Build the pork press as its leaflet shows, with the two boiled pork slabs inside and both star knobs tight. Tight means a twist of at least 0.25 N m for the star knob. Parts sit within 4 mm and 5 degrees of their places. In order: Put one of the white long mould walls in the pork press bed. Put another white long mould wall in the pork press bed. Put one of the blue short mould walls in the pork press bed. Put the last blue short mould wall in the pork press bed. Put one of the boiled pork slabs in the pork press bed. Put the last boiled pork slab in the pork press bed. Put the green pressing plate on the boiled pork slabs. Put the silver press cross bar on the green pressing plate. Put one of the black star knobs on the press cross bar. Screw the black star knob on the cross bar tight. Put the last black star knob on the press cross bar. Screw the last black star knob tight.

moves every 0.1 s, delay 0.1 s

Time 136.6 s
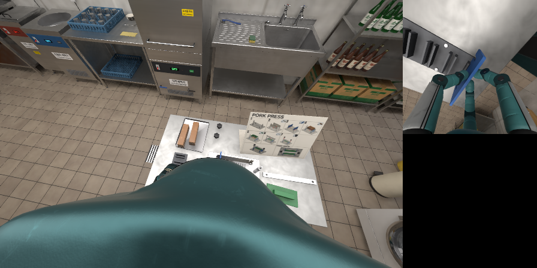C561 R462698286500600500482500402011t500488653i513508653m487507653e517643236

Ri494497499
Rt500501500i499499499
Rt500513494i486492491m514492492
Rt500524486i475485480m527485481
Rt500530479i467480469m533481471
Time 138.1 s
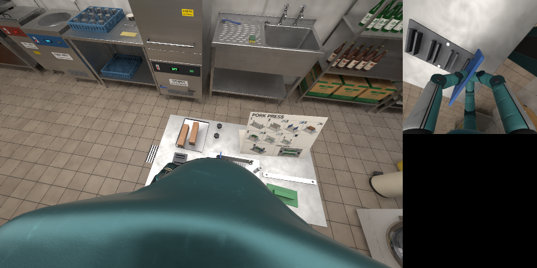C561 R462691285500600500482500402001t500487652i506503650m494503649e516643237

R499480500
R500479501
R503478502500501499500
R510474506500503499500
R518471510500505500500
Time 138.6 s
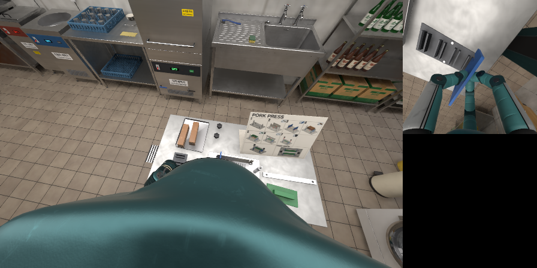C561 R464679287500600500481500402001t500487652i505503650m494503649e514643238

R526474514500507500500
R532481517500509500500
R535487518500510499500
R536490519500510499500
R536490520501509499500
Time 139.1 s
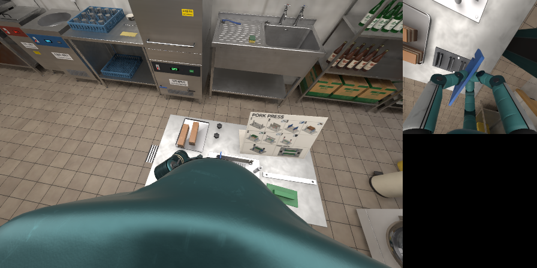C561 R479670295500600499466499406001t500487652i505503650m494503649e511643234

R537490521501510499500
R537490520501510499500
R537491518500511500500
R538492514500513500500
R539493509501516499500
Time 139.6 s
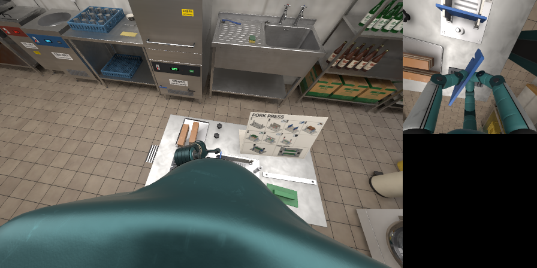C561 R498665304499600500449499414001t500487652i505503650m494503649e504644236

R538495503501518499500
R536498499500518499500
R535500497500518499500
R534501496500518499500
R533500497500518499500
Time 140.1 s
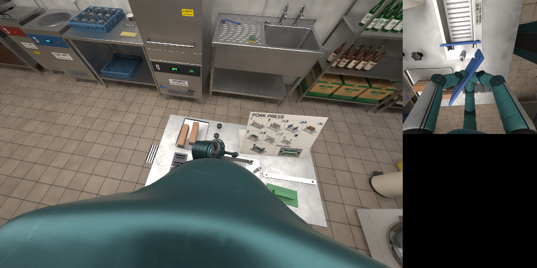C561 R517664304500600500424500434001t500487652i505503650m494503649e501644238

R533499497500517499500
R533499497500517499500
R534500496500518499500
R534501495500518500500
R535501495500518500500
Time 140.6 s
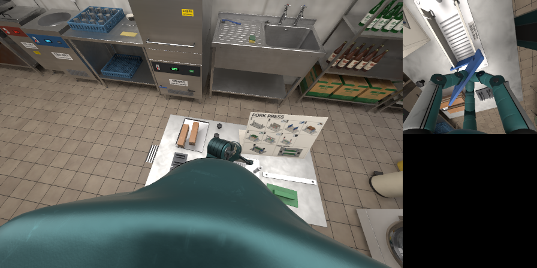C561 R534664302500600501408500461001t500487652i505503650m494503649e501645244

R535503495500518499500
R536505495500517499500
R537507495500517499500
R538508494500518499500
R540510494500518499500
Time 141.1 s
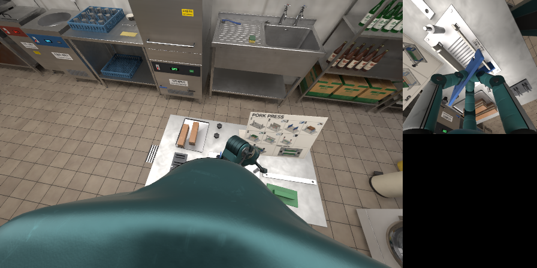C561 R553667299500600501400500491001t500487652i505503650m494503649e505644250

R540511493500517500500
R538514493500517500500
R534516494500515499500
R521519496499509499500
R508519499500504499500
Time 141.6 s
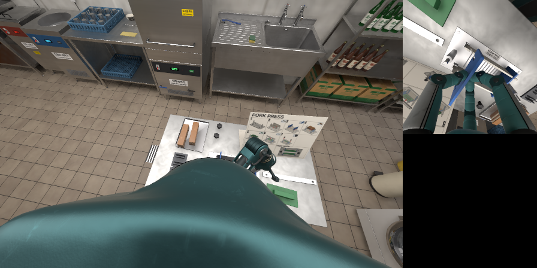C561 R570675296500600501402500517000t500487652i505503650m494503649e511643255

R500513499
R499505500500500499500
R499500500
hold
hold
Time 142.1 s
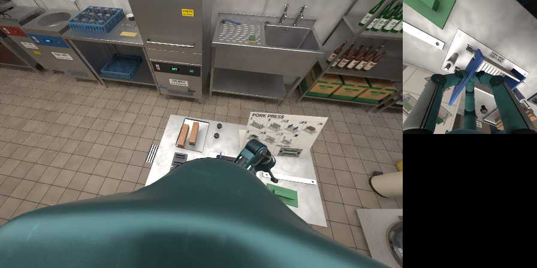C561 R570678296501600500402500518000t500487652i505503650m494503649e510644254

hold
hold
R500501500
R500503501
R500505501
R500506502501499499500
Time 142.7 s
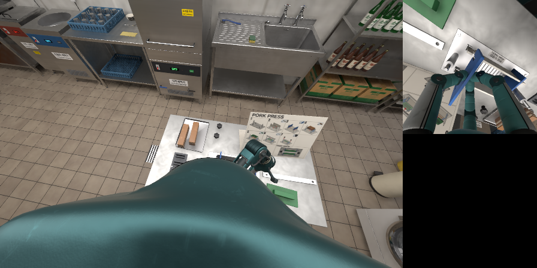C561 R570679296501600500402500518000t500487652i505503650m494503649e510644254

R499506502
R499505501
R499505500
R500505500
R500506500
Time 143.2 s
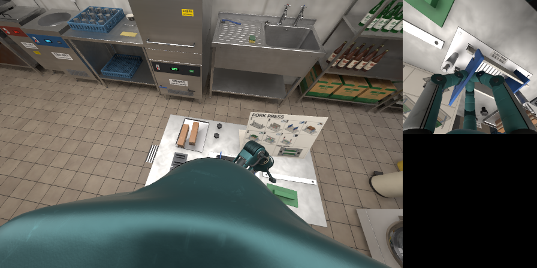C561 R570682297501600501402501517000t500487652i505503650m494503649e509644253

R500505500
R500505499
R500505500
R499506500
R499506500
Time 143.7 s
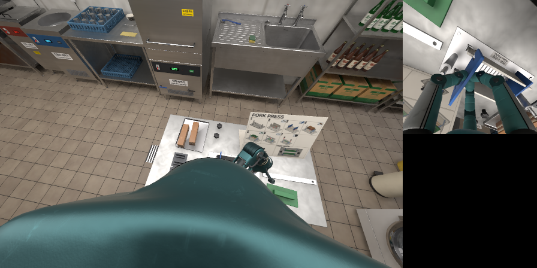C561 R570685297501600501402501517000t500487652i505503650m494503649e508644252

R500505500
R500505500
R500504500
R499504500
R499503500
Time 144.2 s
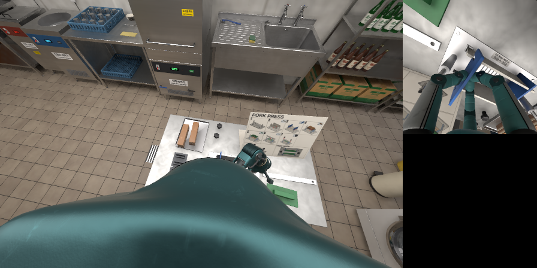C561 R570687297501600501402501518000t500487652i505503650m495503649e508644252

R499503500
R500503500
R500503500
R500502500
R500502500
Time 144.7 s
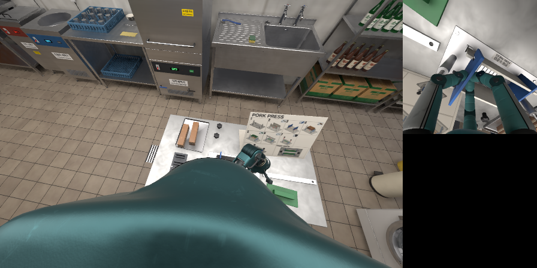C561 R570689297501600501402501517000t500487652i505503650m495503649e508644252

R500503500
R500503500
R500503500
R500503499
R500503499
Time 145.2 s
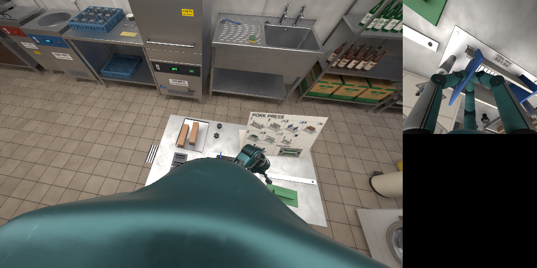C561 R570691297501600501402501518000t500487652i505503650m495503649e507644251

R500503500
R500503501
R500502501
R500502500
R500502500
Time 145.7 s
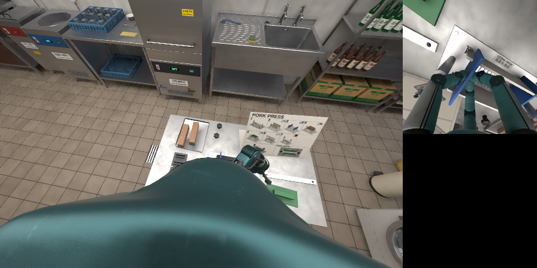C561 R570692297501600501402501517000t500487652i505503650m495503649e507644251

R500503500
R500503500
R500503500
R500502500
R500502500
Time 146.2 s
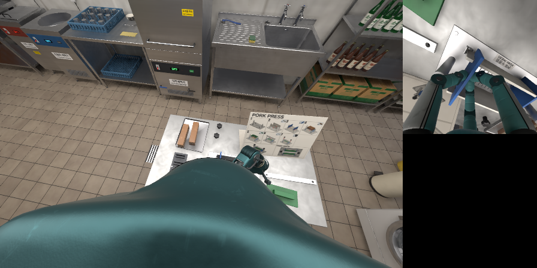C561 R570694297501600501402501518000t500487652i505503650m495503649e507644251

R500503500
R500503500
R500503500
R500503500
R500503500
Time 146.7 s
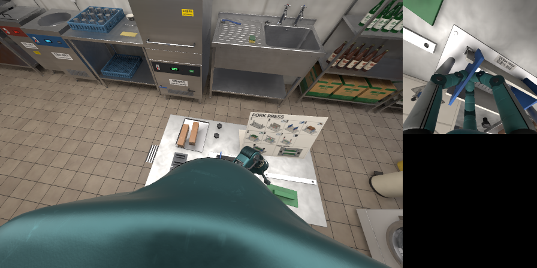C561 R570695297501600501402501518000t500487652i505503650m495503649e507644251

R501502500
R501502501
hold
hold
hold
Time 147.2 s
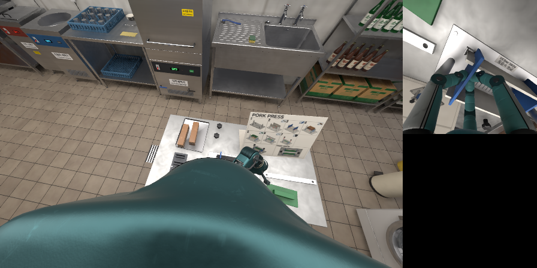C561 R570696297501600501402501518000t500487652i505503650m495503649e507644251

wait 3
Rt500494499i505503503m495503504
Rt500487499
Rt500489498
Rt500490499
Rt500500501
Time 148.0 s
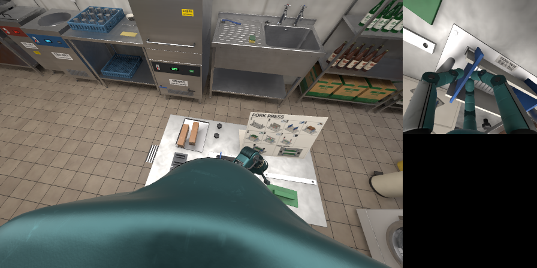C561 R570696297501600501402501518014t500476650i510506652m490506652e507644251

Rt500506502
Rt500509503
hold
hold
Rt500501500
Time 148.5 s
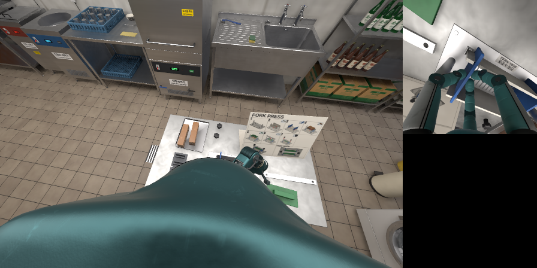C561 R570696297501600501402501517010t500484654i510506652m490506653e507644251

hold
hold
hold
R500496500
R499492500
R499487500
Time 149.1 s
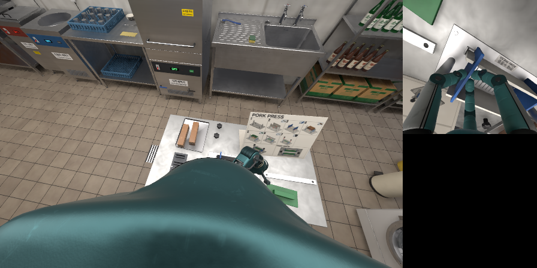C561 R570695297501600501402501518010t500484653i510506652m490506653e507644251

R499484500
R500478501
R500474502
R500471501
R500470499
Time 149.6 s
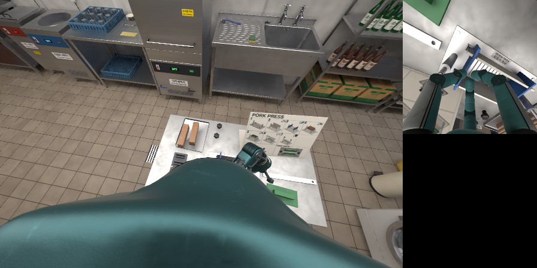C561 R570683297502600501402501517010t500484653i510506652m490506653e509644253

R500474499
R500480499
R500489500
R500496500
hold
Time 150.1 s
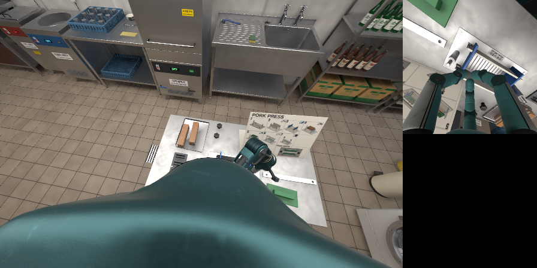C561 R570675297501600501402501517010t500484653i510506652m490506653e511644255

R500500500
R499500501t500501499i503502500m497502500
R494502508502501501500t500495499i508505500m492505500
R487504516505501503500t500489499i513507500m487507500
R477506527508501505500t500484500i516509500m485509500
R468507535511501507500t500482500i517510500m483510500
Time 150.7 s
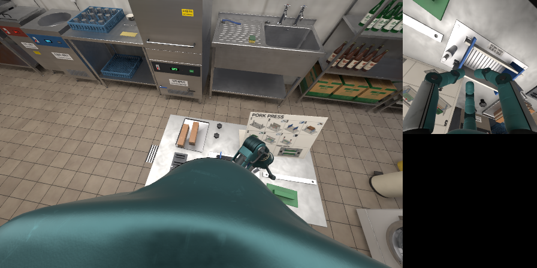C561 R565676303498600507402496518033t500474652i521512652m479512652e510644255

R464507538512502509500t500482500i517510500m483510500
R463506537512503510500t500486500i514508500m486508500
R462504536511504510500t500491500
R461502534511504511500
R460502533510505512500
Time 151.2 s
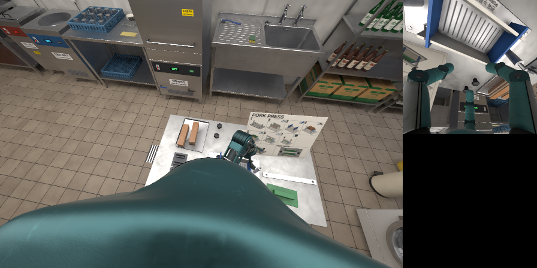C561 R545679322483595527405477521073t500455653i539522652m461522652e508644257

R460502531509506512500
R458502529508508513500
R457502527508509514500
R457500526507510515500
R457499525506511515500
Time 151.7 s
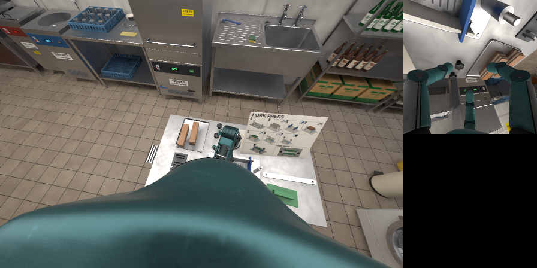C561 R523679338468584544417453529074t500454653i539523652m461523652e506643259

R458497524505512515500
R460496522503513515500
R463495520501514515500
R465496518500515514500
R468496516500515514500
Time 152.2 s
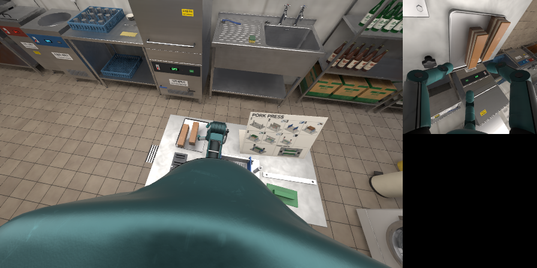C561 R503677349460573556440433544074t500454653i539523652m461523652e505643262

R471496515499516513500
R475497514498516512500
R477498513496516511500
R481498513496517511500
R483498513495517510500
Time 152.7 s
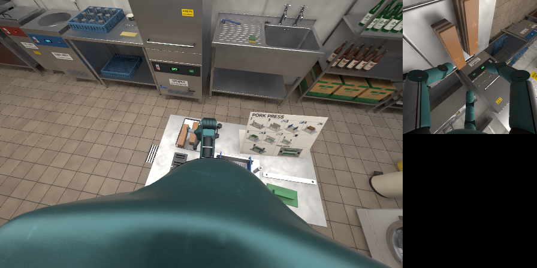C561 R490675357464567564470426561074t500454653i539523652m461523652e503642267

R486499511495517510500
R487499510494517509500
R489499509494517508500
R491500509494517508500
R492500508494518508500
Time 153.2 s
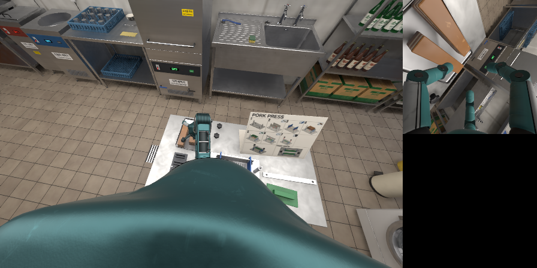C561 R484675362474569567502431572074t500454653i539523652m461523652e501640272

R493501507493518507500
R495501507493517506500
R496501507493517506500
R497501505492518506500
R497501505492518506500
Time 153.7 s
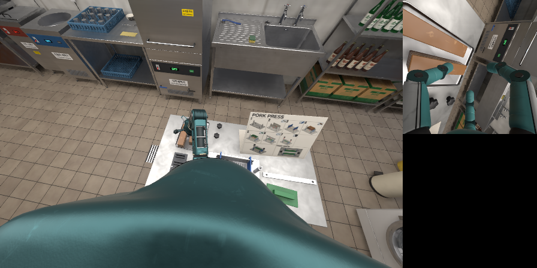C561 R482676365487575564533442574074t500454653i539523652m461523652e499638277

R498502504492518505500
R499502504493518505500
R499502503493518505500
R499503502492517505500
R498503502492517505500
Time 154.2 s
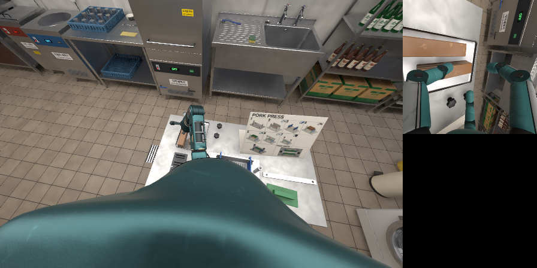C561 R482677367499583556560456567074t500454653i539523652m461523652e498636282

R498503501492518505500
R498503501492518505500
R499504500492518505500
R498505499492518505500
R498504499492518505500
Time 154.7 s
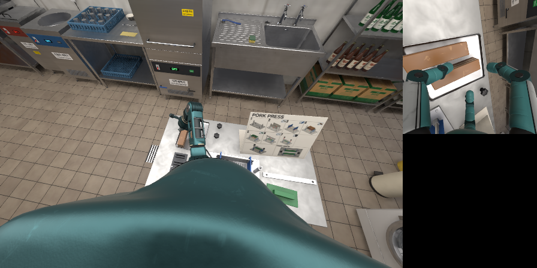C561 R481680367507590542582471549074t500454653i539523652m461523652e497634286

R497504499492517505500
R497505497492517505500
R495505497492517505500
R494506497491517505500
R493507497491517505500
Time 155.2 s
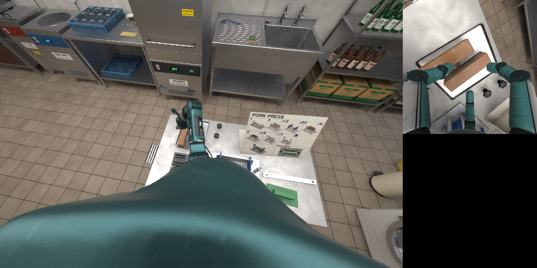C561 R479682365510596525596484524074t500454653i539523652m461523652e497632290

R493507497492518506500
R492507497492518506500
R491507496492517506500
R490508495492517506500
R489509494492517506500
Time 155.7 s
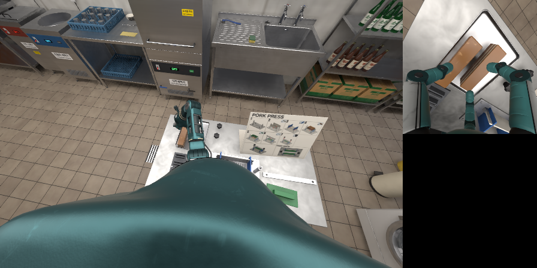C561 R474686363505600508600495495074t500454653i539523652m461523652e496631291

R490508495493514505500
R493506497495510504500
R496503499
hold
R500500500500500500500
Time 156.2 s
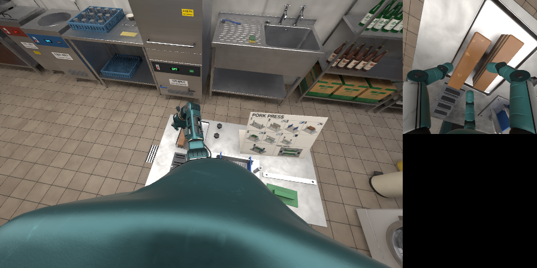C561 R471689361500600500598500480074t500454653i539523652m461523652e496630292

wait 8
R500503499
R500506499
R500511499
R500513500
R500515500
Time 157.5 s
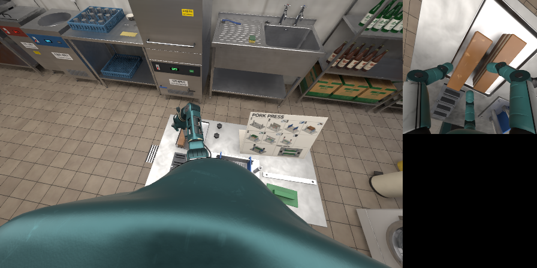C561 R471692361500600500598500480074t500454653i539523652m461523652e496630292

R500514500
R500515500
R500514500
R500512500
R500509500
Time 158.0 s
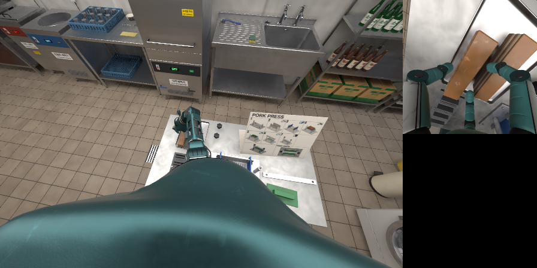C561 R471700361500600499598500480074t500454653i539523652m461523652e496630293

hold
R500502499
hold
hold
Rt500503500i498499500m502499500
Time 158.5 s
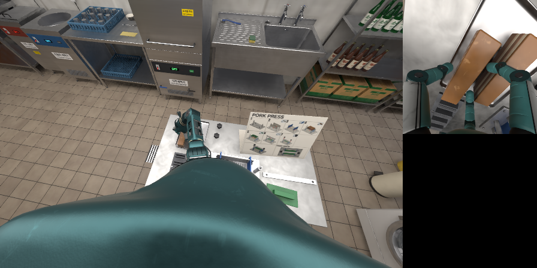C561 R471701360500600500598500480074t500454653i539523652m461523652e496630293

Rt500505500i496498500m504498500
Rt500505500
Rt500505500i496498500m504497500
Rt500505500i496498500m504497500
Rt500505500i496498500m504497500
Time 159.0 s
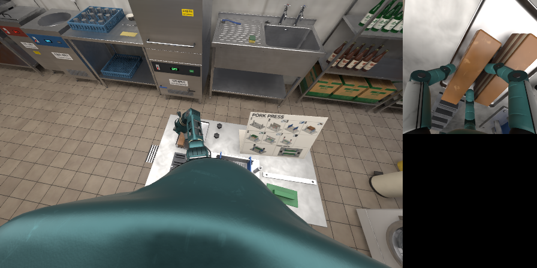C561 R471702360500600500598500480063t500461653i535520652m465520653e496630293

Rt500505500i496498500m504497500
Rt500500499i496498500m504497500
Rt500499500i496497500m505497500
Ri500500499
Ri501501500m505497500
Rm505497500
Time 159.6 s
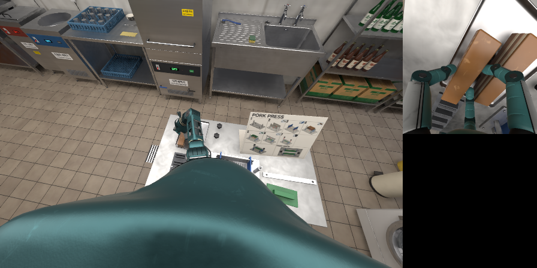C561 R471701360500600500598500480057t500461653i532518652m470517653e496630293

Rm506497499
R500500501m506496499
Rt500506498i494497498m507496497
Rt500514496i484491495m516491493
Rt500522493i476486490m524486488
Rt500522493m524486488
Rt500524492i484490493m521487490
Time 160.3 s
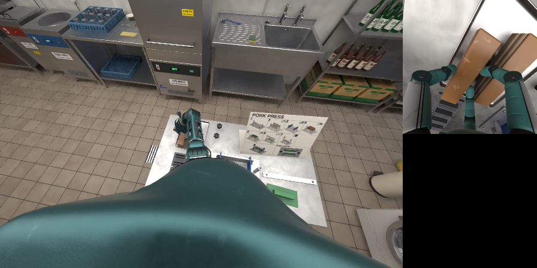C561 R471702360500600500598500480044t500462652i523513650m478513651e496630293

Rt500523493i488492495m518489492
Ri489492495m517489491
Ri489492495m516488491
Ri489491495m516488491
Ri490491495m516487491
R500499500t500523492i490491495m515487491
R500498500i490490495m515486491
R500497500i490490495m514486491
R500494500i491489495m514485492
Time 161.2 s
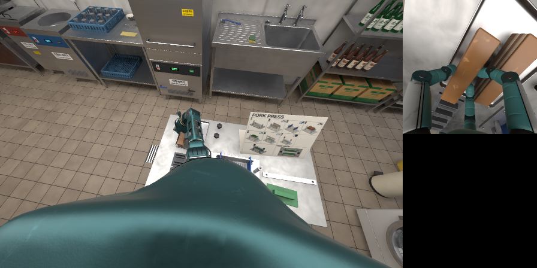C561 R471701360500600500598500480042t500462652i522512650m479512651e496630293

R500492499i491489494m514485491
R500490499i491489494m513484491
R500488499i491488495m513484492
R500489500i492488495m513484492
R500492500i492488495m513484492
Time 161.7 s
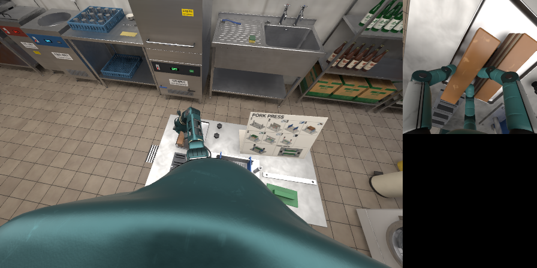C561 R471697360500600500598500480041t500462652i521512650m479512651e496630292

R500495500i493488495m512483492
Ri493488495m512483492
Ri493488496m512483492
Ri494488496m511483492
Rt500524492i494488496m511483492
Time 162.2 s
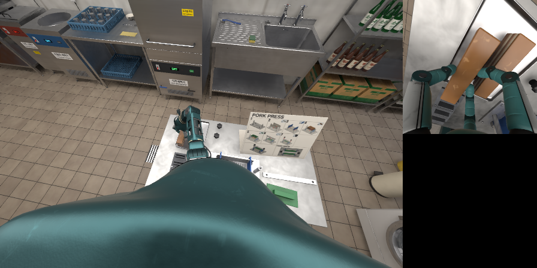C561 R471696360500600500598500480042t500462652i522513650m479512651e496630292

Ri494488495m511482492
Ri494488496m510482493
Ri495487496m510482493
R501498500i495487496m510482493
R501493500i495487496m510482493
R501486500i496487496m510482493
R501477499i496487496m510482493
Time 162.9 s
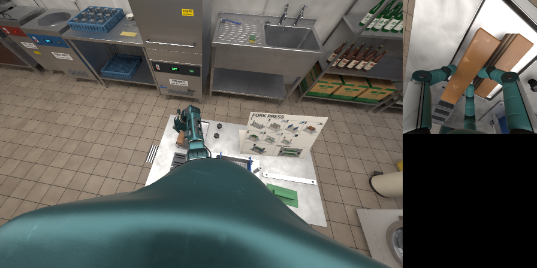C561 R471694360500600500598500480042t500462652i522513650m479512651e496631291

R501470498i496486496m510482493
R503468498500501500500i496486496m510483493
R506470496500503500500i497486496m510483493
R512475493500507500500i497485496m510483493
R518480490500511500500i497485496m510483493
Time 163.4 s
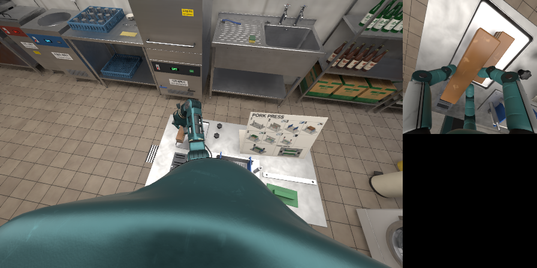C561 R474679359500600500597500475042t500462652i522513650m479512651e497632289

R523487488500513500500i497485496m510483493
R525493487500514500500t500524491i497485496m510483493
R525496487500514500500i497485496m510483493
R524497487500514500500i497486496m510483493
R524498487500514500500i497486496m510483492
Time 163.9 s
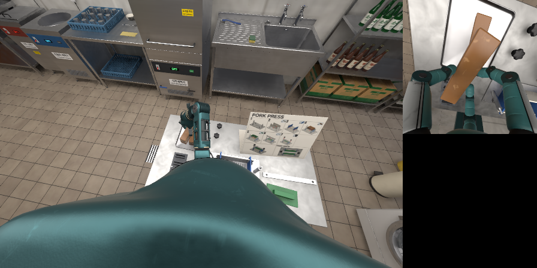C561 R486676353500600500588500453042t500462652i522513650m479512651e501637281

R523498486500514500500i497486496m510483492
R524498486500514500500i497486496m510483492
R525498487500514500500i497486496m510483493
R525498488500514500500i497486496m510483493
R525498488500514500500i498486496m510483493
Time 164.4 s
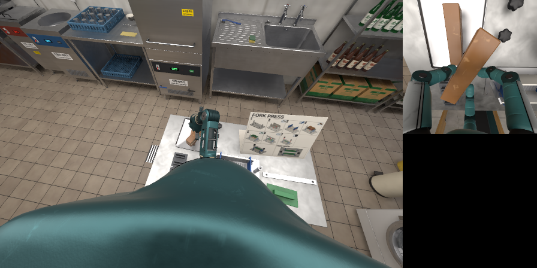C561 R498675346500600501574501432042t500462652i522513650m479512651e505640272

R524497487500514499500i498486496m510483493
R524497487500513499500i498486497m510483493
R525498486500513500500i498486497m510483493
R526499486500514500500i498486497m510483493
R527499485500514500500i498486497m510483493
